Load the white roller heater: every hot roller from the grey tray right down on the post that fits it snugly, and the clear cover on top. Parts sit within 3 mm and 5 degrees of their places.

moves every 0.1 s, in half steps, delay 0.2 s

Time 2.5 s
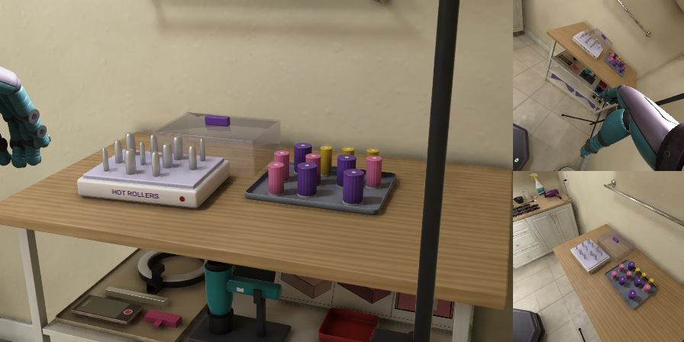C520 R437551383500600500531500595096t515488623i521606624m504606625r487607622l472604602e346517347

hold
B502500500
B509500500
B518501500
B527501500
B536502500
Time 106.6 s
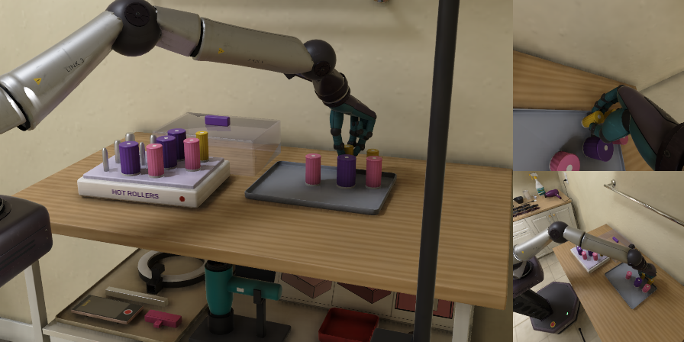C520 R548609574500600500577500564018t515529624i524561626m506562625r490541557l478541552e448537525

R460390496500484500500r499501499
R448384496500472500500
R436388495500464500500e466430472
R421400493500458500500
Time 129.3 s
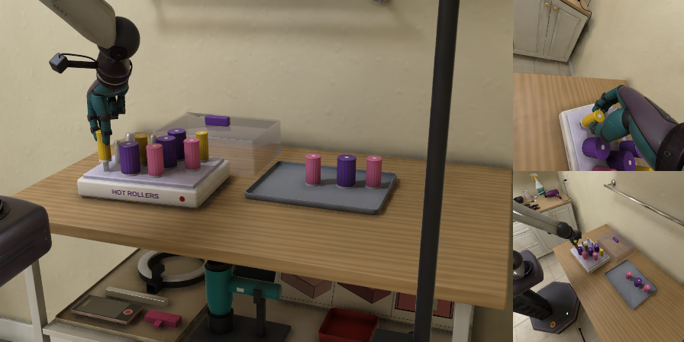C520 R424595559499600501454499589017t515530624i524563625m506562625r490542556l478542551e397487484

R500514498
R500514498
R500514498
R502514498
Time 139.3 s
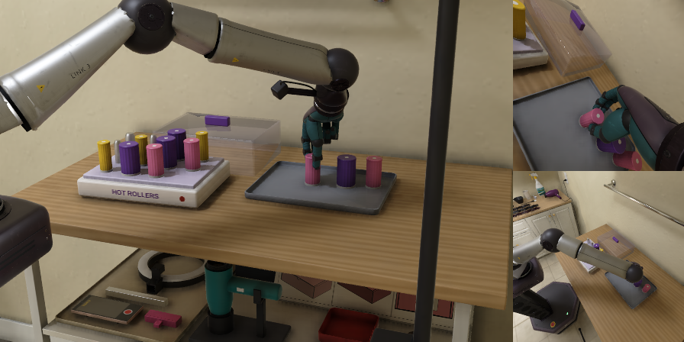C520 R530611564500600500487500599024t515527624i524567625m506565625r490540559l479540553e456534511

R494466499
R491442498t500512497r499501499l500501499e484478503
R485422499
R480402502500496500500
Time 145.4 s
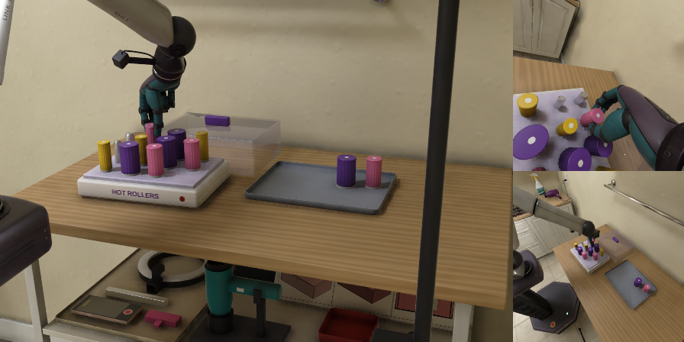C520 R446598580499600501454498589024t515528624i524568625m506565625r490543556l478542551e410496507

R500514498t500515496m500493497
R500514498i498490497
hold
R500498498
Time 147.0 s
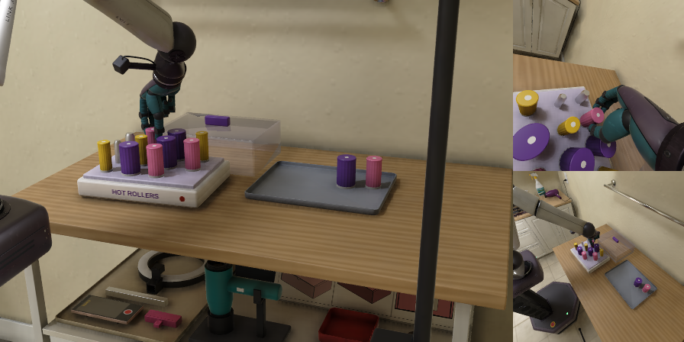C520 R446600580499600501454499589028t515526625i524571625m505567625r490543556l478542551e411497508

Rt500497500i499500500r500499504l501498506
Rr500498505
Ri500499500r500498504l500500502
Rl500500502
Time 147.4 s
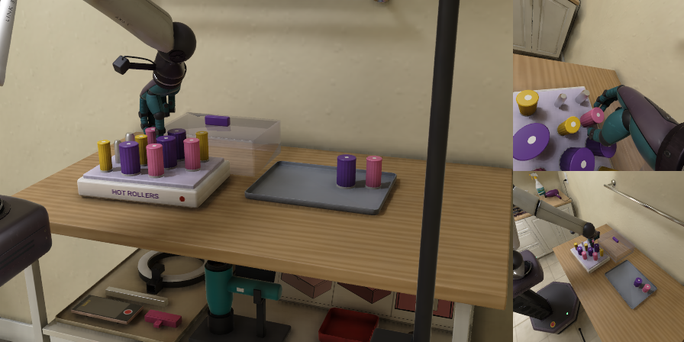C520 R446600580499600501454499589041t515519625i524575626m506575625r490542561l479540556e411497508

Rr500500502
Rl500499502
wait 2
R502484498
R501466496
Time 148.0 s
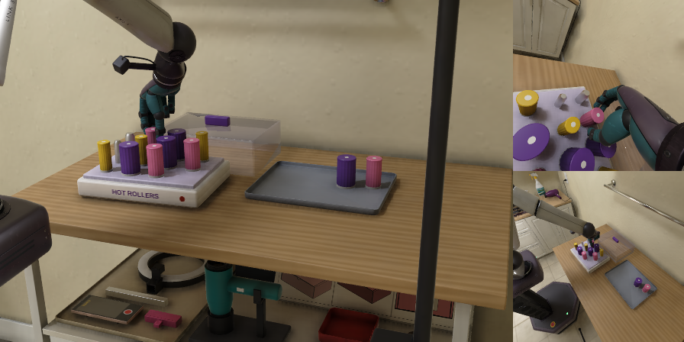C520 R446600580499600501454499589041t515519625i524575626m506575625r490540566l478539560e411497508

R503440495l501500500
R509426494
R541430490500506500500
R576444485500514500500
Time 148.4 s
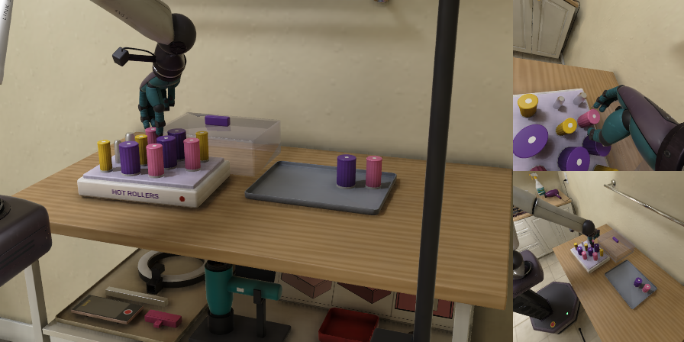C520 R446595580499600501454498589041t515519625i524575626m506575625r490540566l479539560e410496506

R606466479500526500500
R620482478500534500500
R624490477500538500500
R626492477500542500500
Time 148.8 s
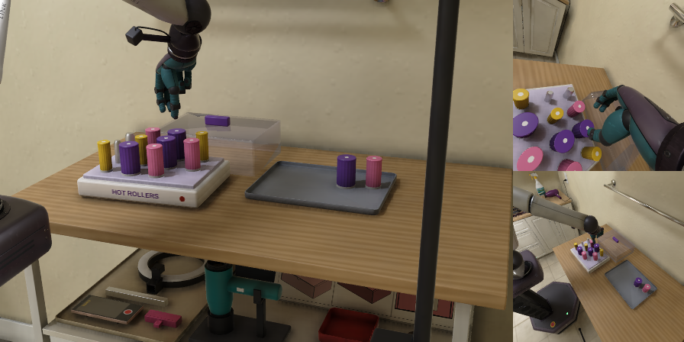C520 R457586578499600501461499592041t515519625i524575626m506575625r490540566l479539560e410495504

R624496475500542500500e535522522
R624498475500542498500
R624500475500542498500
R624500475500542498500
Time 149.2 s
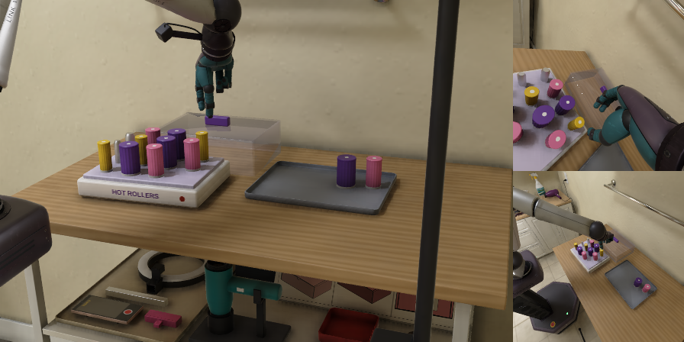C520 R477585574499600501483499599041t515519625i524575626m506575625r490540566l479539560e416497506

R625500475500542498500
R624502477500542500500
R624504479500542500500
R624504479500542500500
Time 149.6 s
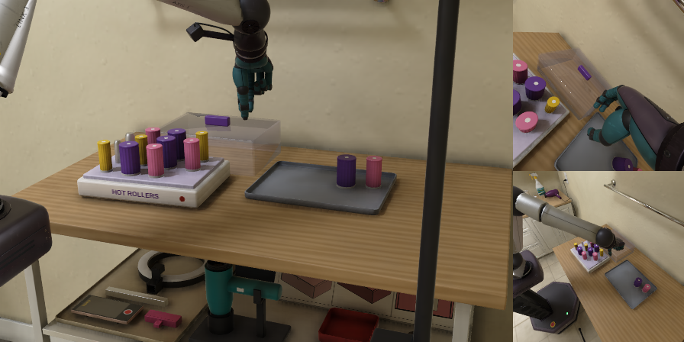C520 R497585570499600501506499600041t515519625i524575626m506575625r490540566l479539560e423502509

R622504479500542498500
R622506477500542498500e552552524
R620510478500542498500
R620514480500542498500
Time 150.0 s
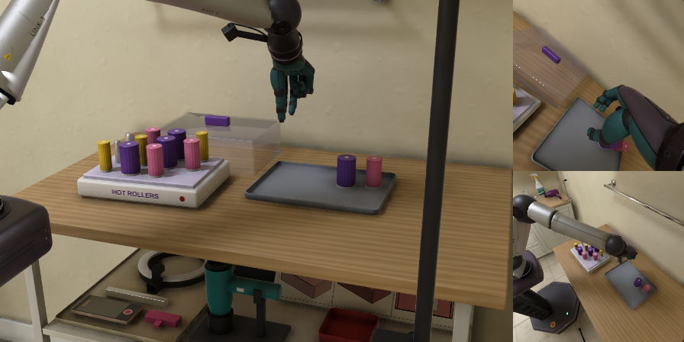C520 R517586567499600500529500596041t515519625i524575626m506575625r490540566l479539560e432508512

R620518480500542498500
R618522480500542498500
R618530480500542498500
R614538481500540498500
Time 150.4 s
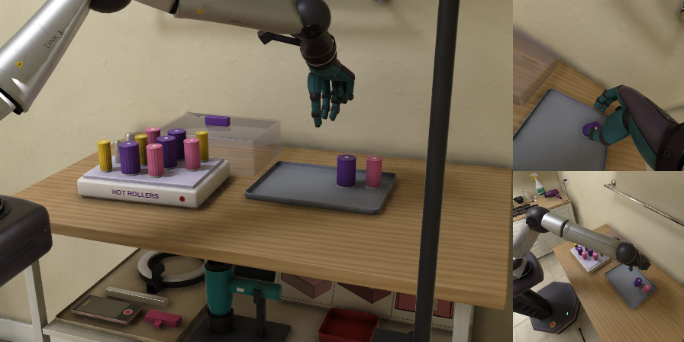C520 R537589564499600500550500587041t515519625i524575626m506575625r490540566l479539560e441518515

R600548482500534498500
R583554485500528498500
R555554489
R533550491
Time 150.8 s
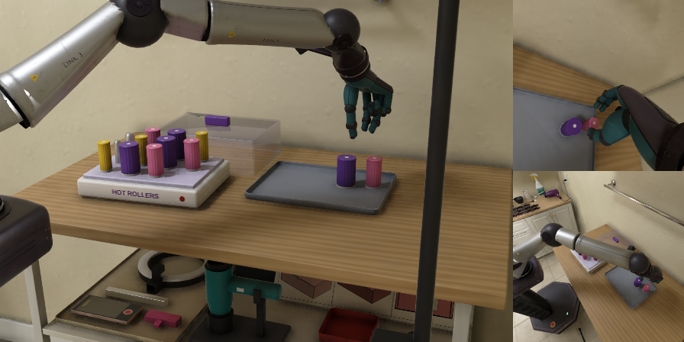C520 R555595561499600500567501574041t515519625i524575626m506575625r490540566l479539560e452532516

R513534495
hold
hold
R498500498
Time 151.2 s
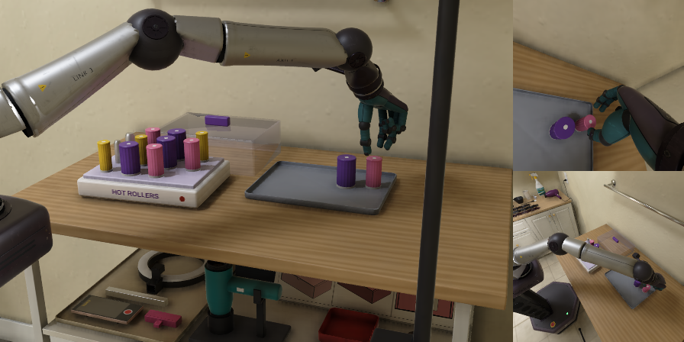C520 R560603560500600499571501570041t515519625i524575626m506575625r490540566l479539560e458541515

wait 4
R496496499
hold
hold
hold
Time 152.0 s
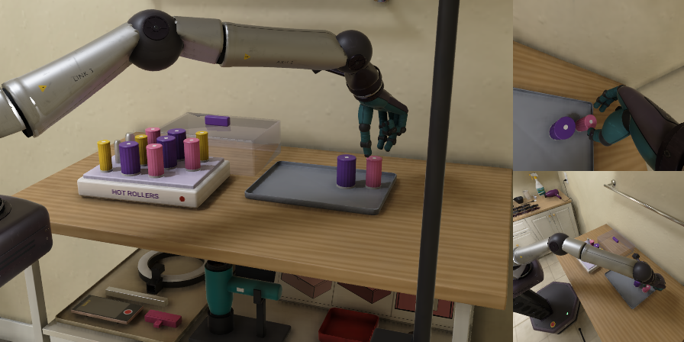C520 R561603560500600499571500570041t515519625i524575626m506575625r490540566l479539560e458542515

hold
R497506495
R496514491
R496524491
R496530493
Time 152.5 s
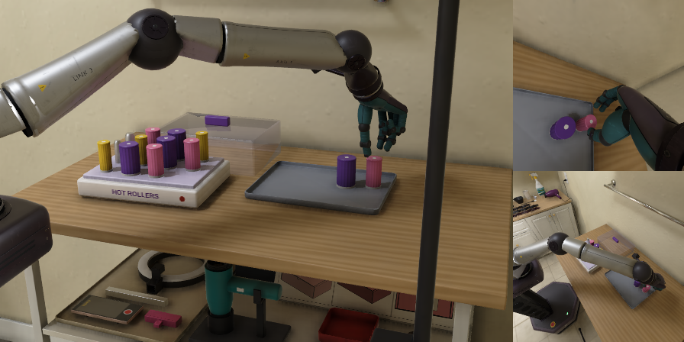C520 R560604559500600499571500570041t515519625i524575626m506575625r490540566l479539560e458541515

R497536495e502514508
R497536495
R497526496
hold
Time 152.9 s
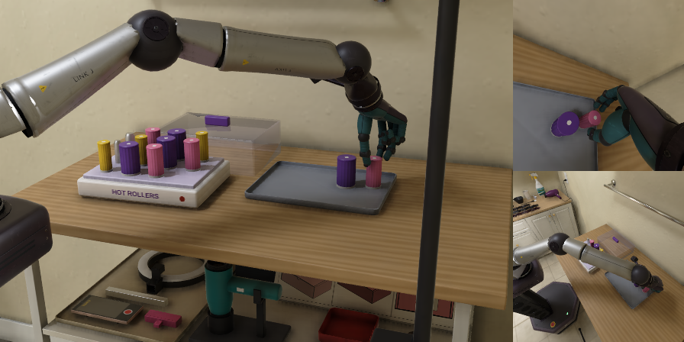C520 R560609558500600499571500571041t515519625i524575626m506575625r490540566l479539560e458542515

hold
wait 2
Rt500506500i500494500m500495500
hold
Rt500506500i500494500m500495500
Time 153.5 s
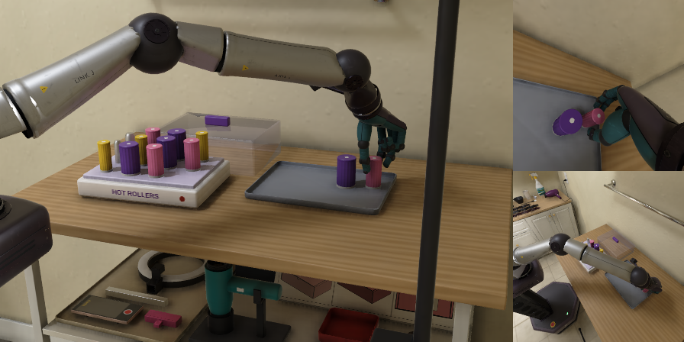C520 R560611558500600499571500571041t515519625i524575626m506575625r490540566l479539560e458543516

Rt500505500i500494500m500495500
Rt500505500i500494500m500495500
R498498498t500500499i500499500m500495500
Rm500495500
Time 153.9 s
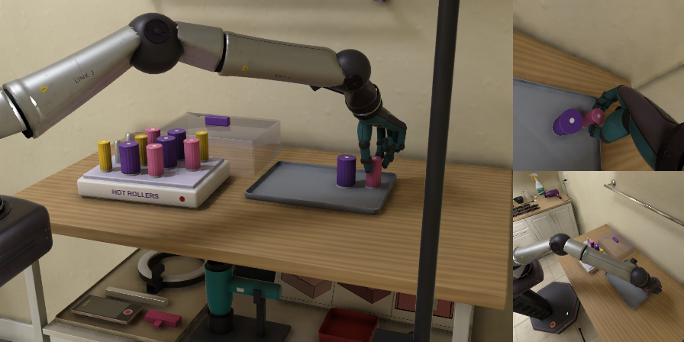C520 R560611558500600499571500570028t515525625i524568626m506568625r490540566l479539560e458543516

Rt501506499i499495499m500499500
Rt501514497i499492498m500498498r500500498l500500498
Rm500498498r500500497
Rt501514497i499492498m500496498l501500497
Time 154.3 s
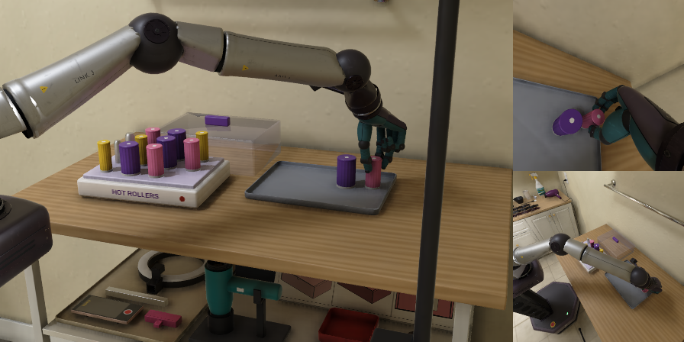C520 R560611558500600499571500571027t515524624i524567626m506564626r490540566l479539560e458543516

Rt502514497i498491498m500495498r500500497
Rr500500497l501500498
Rr500500497l500500498
Rt503514497r500500497l500500498
